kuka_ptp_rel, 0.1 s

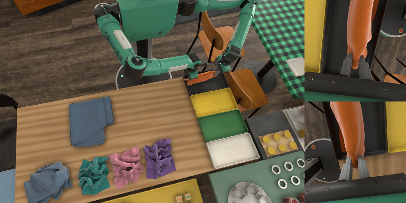R joints 93 -11 -107 91 -89 64 12, 413 224 97, 0 14 -99, 100 0 0, 13. L joints 84 86 -100 123 -89 70 -56, 414 405 98, -1 -21 -98, -100 0 0, 16. Torso joints 641. Base. Camera 1035 -239 1293, -39 13 -91, 25 97 3

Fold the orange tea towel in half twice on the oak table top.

R: PTP_REL {A1 -0.41, A2 -1.36, A3 0.03, A4 -1.51, A5 0.08, A6 0.13, A7 -0.10}
R: GRIP(9.4)
L: PTP_REL {A1 -0.42, A2 1.04, A3 0.05, A4 -0.63, A5 0.28, A6 -0.19, A7 -1.78}
L: GRIP(10.6)
